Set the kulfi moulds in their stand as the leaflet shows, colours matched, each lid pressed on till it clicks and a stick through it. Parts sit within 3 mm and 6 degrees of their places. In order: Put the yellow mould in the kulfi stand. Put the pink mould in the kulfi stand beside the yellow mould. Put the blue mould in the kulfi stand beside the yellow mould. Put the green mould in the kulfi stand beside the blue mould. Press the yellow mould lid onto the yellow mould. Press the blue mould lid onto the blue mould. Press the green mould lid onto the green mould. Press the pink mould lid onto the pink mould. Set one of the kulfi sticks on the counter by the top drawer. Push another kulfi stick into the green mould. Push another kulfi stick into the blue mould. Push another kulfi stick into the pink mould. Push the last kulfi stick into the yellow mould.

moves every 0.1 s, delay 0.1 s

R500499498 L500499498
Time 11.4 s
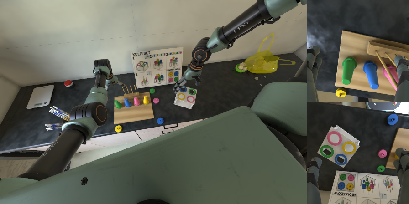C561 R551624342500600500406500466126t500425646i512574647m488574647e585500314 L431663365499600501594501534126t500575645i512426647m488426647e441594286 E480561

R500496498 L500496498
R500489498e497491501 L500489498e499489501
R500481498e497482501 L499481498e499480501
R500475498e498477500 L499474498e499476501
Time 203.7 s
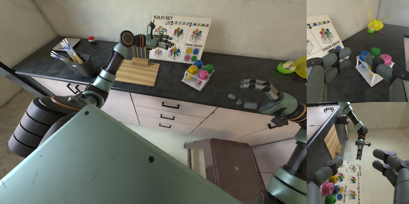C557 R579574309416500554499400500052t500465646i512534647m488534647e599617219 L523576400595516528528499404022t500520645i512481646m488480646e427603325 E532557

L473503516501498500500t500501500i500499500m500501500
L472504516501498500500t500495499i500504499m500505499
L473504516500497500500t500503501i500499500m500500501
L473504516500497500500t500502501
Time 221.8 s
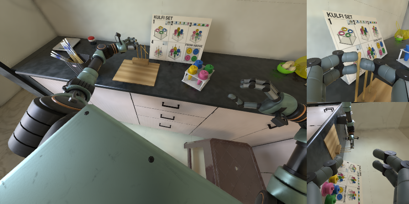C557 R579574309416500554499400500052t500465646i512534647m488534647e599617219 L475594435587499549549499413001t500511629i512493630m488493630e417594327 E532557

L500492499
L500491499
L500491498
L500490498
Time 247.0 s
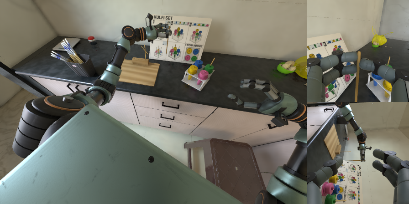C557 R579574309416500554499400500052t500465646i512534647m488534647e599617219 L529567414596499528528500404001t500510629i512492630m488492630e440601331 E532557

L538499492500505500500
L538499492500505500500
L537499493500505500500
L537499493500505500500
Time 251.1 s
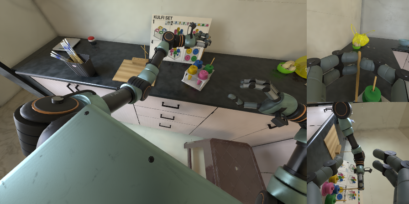C557 R579574309416500554499400500052t500465646i512534647m488534647e598617219 L581575401600499506506499400001t500511630i512493630m488493630e484594330 E532557

L500504499
L500505499
L499505499
L499504499
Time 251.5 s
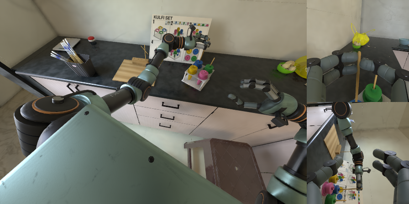C557 R579574309416500554499400500052t500465646i512534647m488534647e598617219 L581577401600499506506499400001t500511630i512493630m488493630e484595329 E532557

L499504499
L499505498
L498505498
L498504499
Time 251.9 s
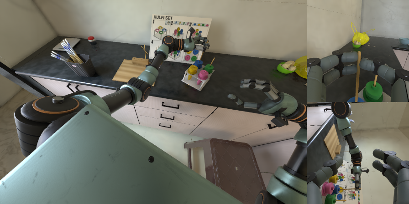C557 R579574309416500554499400500052t500465646i512534647m488534647e598617219 L581580401600499506506499400001t500511630i512493630m488493630e484596329 E532557

L499504500
L499505499
L499505499
L499505499
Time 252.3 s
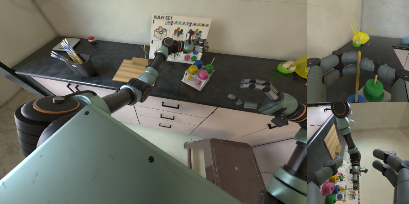C557 R579574309416500554499400500052t500465646i512534647m488534647e598617219 L581582401600499506506499400001t500511630i512493630m488493630e483596329 E532557

L499504499
L499504498
L499504499
L499504499
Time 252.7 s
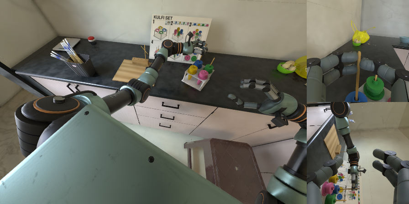C557 R579574309416500554499400500052t500465646i512534647m488534647e598617219 L581585401600499506506499400001t500511630i512493630m488493630e483597328 E532557

L499504499
L499505499
L499504499
L499504499
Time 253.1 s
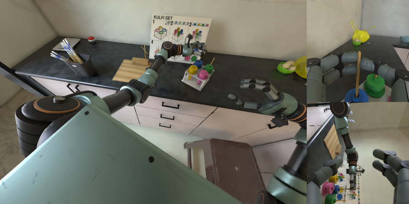C557 R579574309416500554499400500052t500465646i512534647m488534647e598617219 L581587401600499506506499400001t500511630i512493630m488493630e483597328 E532557

L499504498
L499505498t500496498i500502500
L499505499
L499505499
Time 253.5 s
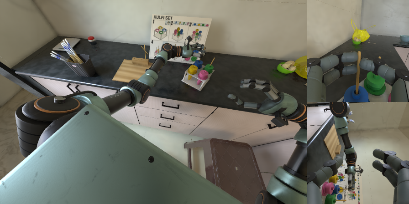C557 R579574309416500554499400500052t500465646i512534647m488534647e598617219 L581590401600499506506499400001t500510630i512492630m488493630e483598328 E532557

L499504499
L499504499
L499504499
L499505499
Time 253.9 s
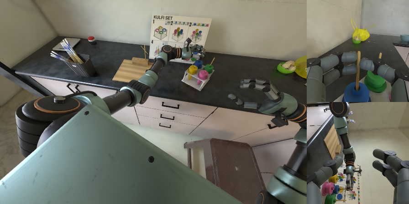C557 R579574309416500554499400500052t500465646i512534647m488534647e598617219 L581592401600499506506499400001t500510630i512492631m488493630e483598328 E532557

L499505499
L499505499
L499504499
L499504499
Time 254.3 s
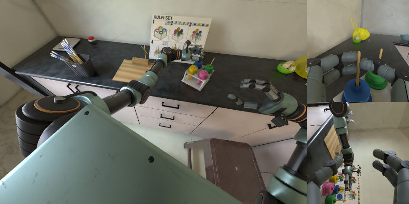C557 R579574309416500554499400500052t500465646i512534647m488534647e598617219 L581595401600499506506499400001t500510630i512492631m488493630e483598327 E532557

L499504499
L499502498
L499500498
L499500499
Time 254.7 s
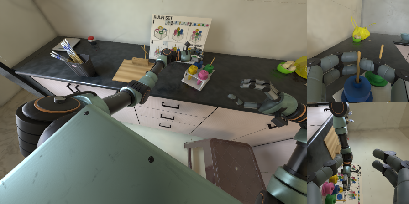C557 R579574309416500554499400500052t500465646i512534647m488534647e598617219 L581597401600499506506499400001t500510630i512492631m488493630e483598327 E532557

L499500499
L499500499
L499501499
hold
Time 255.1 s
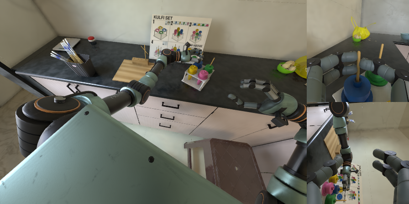C557 R579574309416500554499400500052t500465646i512534647m488534647e598617219 L581598401600499506506499400001t500510630i512492631m488493630e483598327 E532557

L499500499
L499500499
L499501499
hold
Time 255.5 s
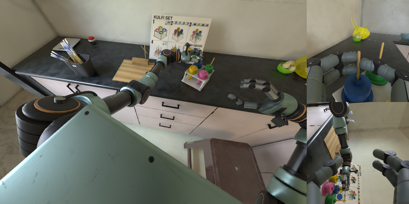C557 R579574309416500554499400500052t500465646i512534647m488534647e598617219 L581598401600499506506499400001t500510630i512492631m488493630e483598327 E532557

L499499499
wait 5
Lt500497498
L498499499t500499499i500501499m500501499
Lt500501500i500499500m500499500
Lt500502500i500498500m500498500
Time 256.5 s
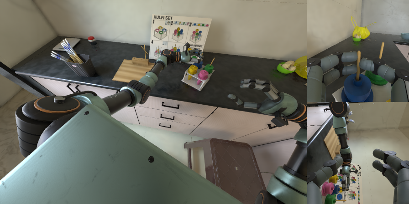C557 R579574309416500554499400500052t500465646i512534647m488534647e598617219 L581598401600499506506499400001t500510630i512492631m488492630e483598328 E532557

Lt500503500i500497500m500497500
Lt500504500i500496500m500496500
Lt500506500i500493500m500493500
Li500494500m500494500
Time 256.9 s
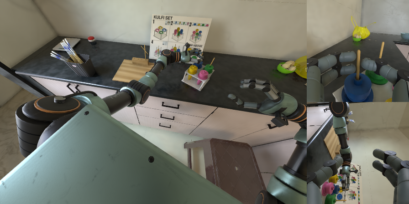C557 R579574309416500554499400500052t500465646i512534647m488534647e598617219 L581599401600499506506499400009t500515630i512488631m488489630e483598327 E532557

hold
Lt500501499m500498500
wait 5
L500498498
hold
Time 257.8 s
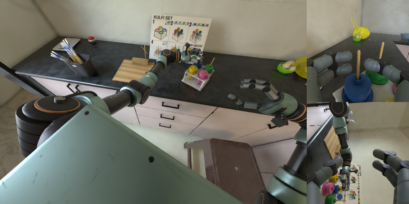C557 R579574309416500554499400500052t500465646i512534647m488534647e598617219 L581599401600499506506499400018t500518629i512483631m488483630e483598327 E532557

hold
L497495499
L496490499
L494485498
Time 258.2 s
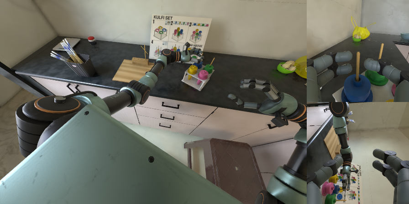C557 R579574309416500554499400500052t500465646i512534647m488534647e598617219 L581597401600499506506499400018t500518629i512483631m488483630e483598327 E532557

L491482498
L488479499
L485477500
L480478501
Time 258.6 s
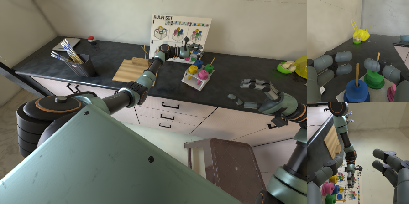C557 R579574309416500554499400500052t500465646i512534647m488534647e598617219 L577589401600499507507499400018t500518629i512483631m488483630e480600327 E532557

L474480503501499499500
L468486506501497499500
L464492509500496500500
L463496510500495500500
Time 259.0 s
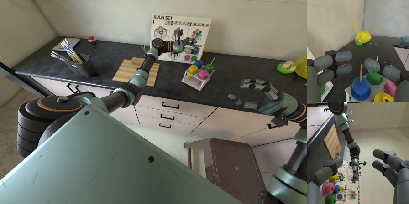C557 R579574309416500554499400500052t500465646i512534647m488534647e598617219 L563582404599499510510500401018t500518629i512483631m488483630e470603329 E532557

L462496510500495499500
L462497510500495499500
L463498510500495500500
L463498511500495500500
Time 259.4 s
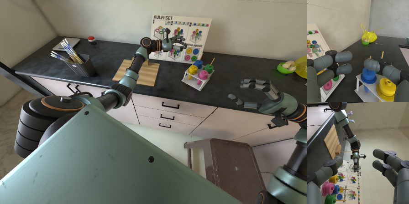C557 R579574309416500554499400500052t500465646i512534647m488534647e599617219 L548582409598498517517500402018t500518629i512483631m488483630e460605329 E532557

L463497510500495499500
L462498510500495499500
L461497510500494500500
L462497510500494500500
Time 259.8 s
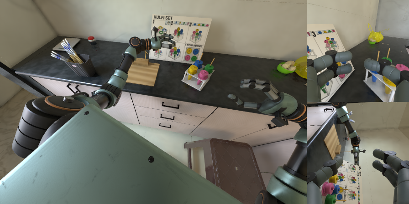C557 R579574309416500554499400500052t500465646i512534647m488534647e599617219 L532581414597498525525499403018t500518629i512483631m488483630e447605329 E532557

L463497509500495500500
L462499510500495500500
L462500510500495499500
L463501510500494499500
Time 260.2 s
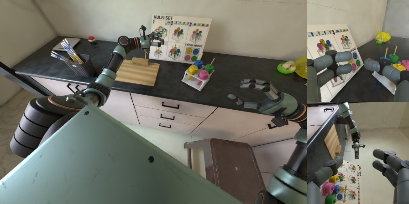C557 R579574309416500554499400500052t500465646i512534647m488534647e599617219 L515581419594499533533499406018t500518629i512483631m488483630e433602328 E532557

L461501511501494500500
L462501511501494500500
L464501511500495500500
L465502511500495500500
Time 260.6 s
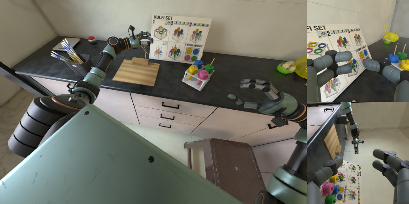C557 R579574309416500554499400500052t500465646i512534647m488534647e599617219 L499582425591498541541500409018t500518629i512483631m488483630e422598326 E532557

L467505510500495500500
L477512507500496500500
L487520505500497500500
L496525502500498500500
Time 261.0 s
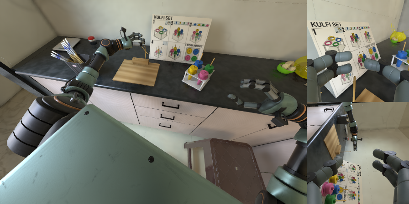C557 R579574309416500554499400500052t500465646i512534647m488534647e599617219 L486586429588498547547499412018t500518629i512483631m488483630e415595325 E532557

L500527500
L501523499
L501519499
L500513499500499500500
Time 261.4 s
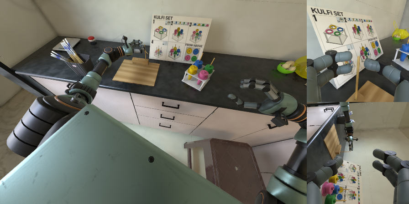C557 R579574309416500554499400500052t500465646i512534647m488534647e599617219 L486597430588498548548499412018t500518629i512483631m488483630e418598324 E532557

L500510499
hold
L501500499
hold
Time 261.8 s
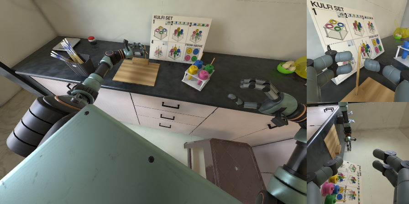C557 R579574309416500554499400500052t500465646i512534647m488534647e599617219 L486601430587498549549499413018t500518629i512483631m488483630e419600323 E532557

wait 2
L501498499
L503498500
L504498500
L505498501
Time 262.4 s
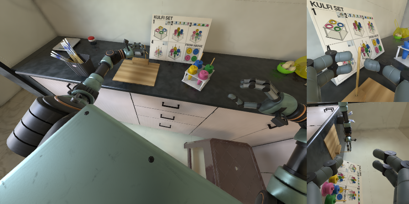C557 R579574309416500554499400500052t500465646i512534647m488534647e599617219 L487601431587498549549499413018t500518629i512483631m488483630e420600324 E532557

L505497501
L505497501
L505498501
L504498500
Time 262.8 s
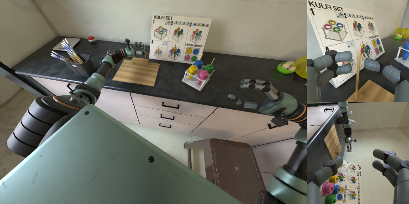C557 R579574309416500554499400500052t500465646i512534647m488534647e599617219 L489601432587498549549499413018t500518629i512483631m488483630e422601324 E532557

L502498500
hold
hold
hold
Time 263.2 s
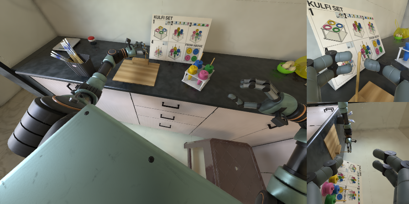C557 R579574309416500554499400500052t500465646i512534647m488534647e599617219 L490601432587498549549499413018t500518629i512483631m488483630e424601325 E532557

hold
hold
L501499498
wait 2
Lt500498500i500502499m500501500
Lt500494500i500505499m500505500
Li500505500
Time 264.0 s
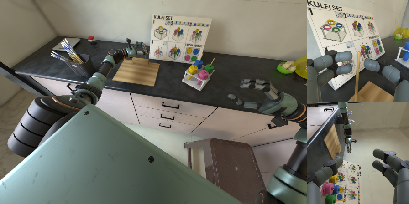C557 R579574309416500554499400500052t500465646i512534647m488534647e599617219 L490601432587498549549499413016t500517629i512484630m488484630e424601325 E532557

Li500505500m500505500
Lt500497500i500505500m500505500
Lt500497500i500505500m500505500
Lt500497500i500505500m500505500
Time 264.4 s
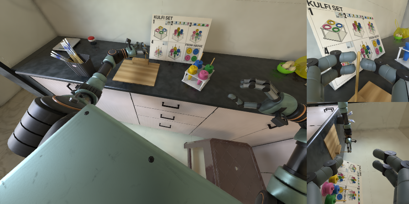C557 R579574309416500554499400500052t500465646i512534647m488534647e599617219 L490601432587498549549499413003t500511629i512491630m488491631e424601325 E532557

Lt500501500i500505500m500505500
Lt500499499i500501499m500501499
Lt500497497i500501498m500501498
hold
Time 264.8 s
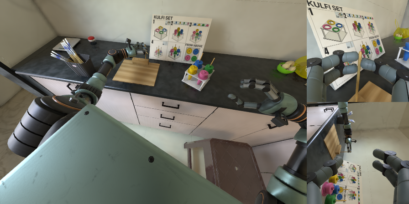C557 R579574309416500554499400500052t500465646i512534647m488534647e599617219 L490601432587498549549499413002t500512629i512493630m488493630e424601325 E532557

Lt500496498i500502499m500502499
hold
hold
L500497499
L500495499
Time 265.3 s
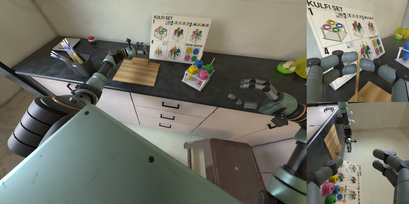C557 R579574309416500554499400500052t500465646i512534647m488534647e599617219 L490601432587498549549499413001t500511629i512492630m488492630e424601325 E532557

L500494498
L500493498
L499492498
L499491499
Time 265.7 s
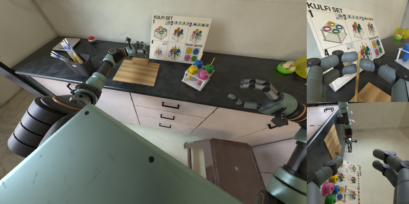C557 R579574309416500554499400500052t500465646i512534647m488534647e599617219 L490599432587498549549499413001t500511629i512493630m488492630e423600325 E532557

L500490499
L500489499
L500489499
L500489498
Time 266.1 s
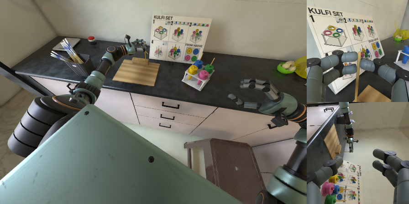C557 R579574309416500554499400500052t500465646i512534647m488534647e599617219 L490595432587498549549499413001t500511629i512493630m488492630e422599325 E532557

L500489498
L500490498
L500489499
L500489499
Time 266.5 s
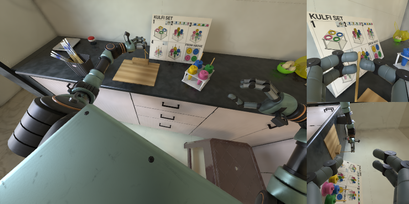C557 R579574309416500554499400500052t500465646i512534647m488534647e599617219 L490591432587498549549499413001t500511629i512493630m488492630e421598326 E532557

L500490498
L500490497
L500488497
L501485497
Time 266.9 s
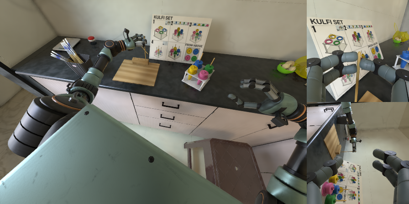C557 R579574309416500554499400500052t500465646i512534647m488534647e599617219 L490587432587498549549499413001t500511629i512493630m488492630e420597326 E532557

L502482495501501500500
L503481492
L506481488500502500500
L509480485500503500500
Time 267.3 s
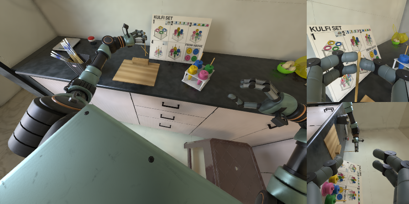C557 R579574309416500554499400500052t500465646i512534647m488534647e599617219 L491580430588498548548500412001t500511629i512493630m488492630e418595326 E532557

L513481483500503500500
L518483482500504500500
L524486484501504500500
L531488485501505500500
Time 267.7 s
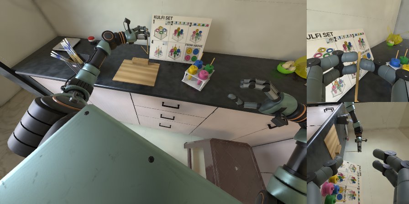C557 R579574309416500554499400500052t500465646i512534647m488534647e599617219 L497573424590499544544499410001t500511629i512493630m488492630e416594326 E532557

L535491487500506500500
L536491488500506500500
L536492488500505500500
L536493486500505500500
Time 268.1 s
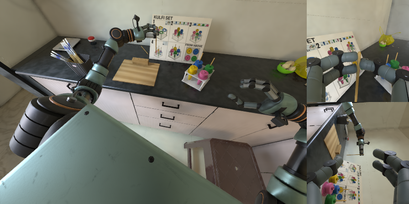C557 R579574309416500554499400500052t500465646i512534647m488534647e599617219 L513568417593498536536500407001t500511629i512493630m488492630e429599329 E532557

L535495484500506500500
L534496483500506500500
L533497482500505500500
L533498480500505500500
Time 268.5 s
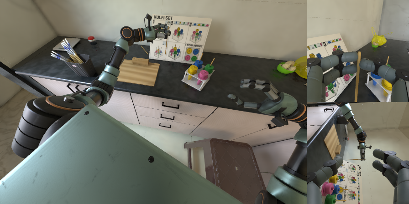C557 R579574309416500554499400500052t500465646i512534647m488534647e599617219 L527567412596498528528500404001t500511629i512493630m488492630e439602330 E532557

L533498480500506500500
L533498480500506500500
L533499480500505500500
L533499480500505500500
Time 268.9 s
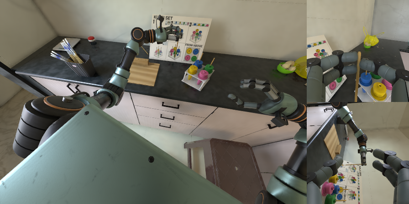C557 R579574309416500554499400500052t500465646i512534647m488534647e599617219 L542567403598498520520500402001t500511629i512493630m488492630e451605329 E532557

L533498479500506500500
L532499479500506500500
L531500479500505501500
L530499479501505500500
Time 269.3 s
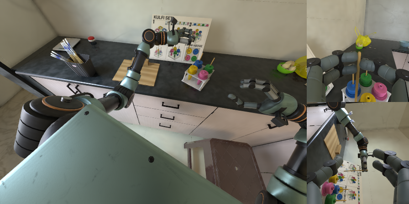C557 R579574309416500554499400500052t500465646i512534647m488534647e598617219 L557567394599498512512500401001t500511629i512493630m488492630e464606327 E532557

L528499479501504500500
L526500480500503500500
L524499481500503500500
L521500483500503500500
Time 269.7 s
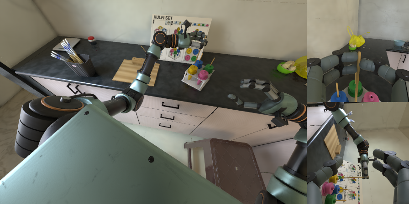C557 R579574309416500554499400500052t500465646i512534647m488534647e598617219 L570567385600498506506500400001t500511629i512492630m488492630e476607322 E532557

L518500484500503500500t500498500m500503499
L516500486
L514499488500501500500
L511499489500501500500
